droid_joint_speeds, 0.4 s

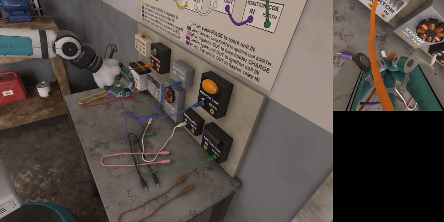R joints 16 -8 108 -2 36 107, 604 -160 158, 66 -21 -72, -46 -87 -16, 6, tips 0 -11 146, 8 -3 145, 7 9 145, -5 9 146, -10 -5 146. Torso joints 348. Base. Camera 217 -711 553, 59 55 -59, 71 -70 5

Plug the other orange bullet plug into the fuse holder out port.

[-0.13, 0.10, 0.10, -0.64, -0.15, 0.42, 1.00, 0.000, 0.000, 0.000, 0.000, 0.000, 0.000, 0.000, 0.000, 0.000, 0.000, 0.000, 0.000, 0.000, 0.000, 0.000, 0.000, 0.000, 0.000, 0.000]
